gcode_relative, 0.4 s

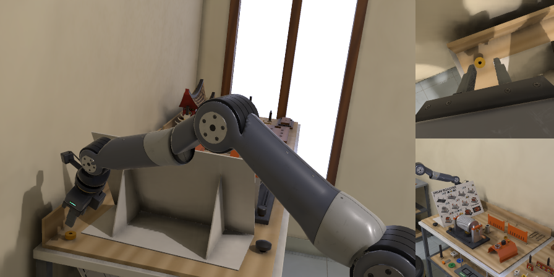R 739 -294 80, 40 -32 -86, -15 -95 28, 38. Base. Camera 250 726 634, 17 -94 -28, -98 -20 9

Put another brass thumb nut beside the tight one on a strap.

G91 G1 X-3.0 Y1.9 Z-12.8 A14.5 B-0.9 C-6.6 S38.0
